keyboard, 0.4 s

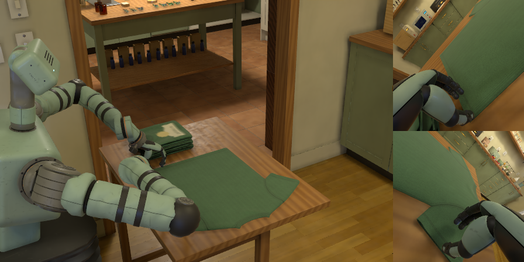R -118 875 1157, 0 100 -1, 100 0 4, 37, tips 13 14 105, 18 65 105, 3 64 105. L -190 874 1449, 0 100 0, -89 0 -45, 32, tips 13 -17 104, 18 -62 106, 4 -62 105. Base. Camera 903, -2 45 89, 100 5 0

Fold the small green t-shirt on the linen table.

R> f9 l1 x1 L> d1 f9 s2 i1 l1
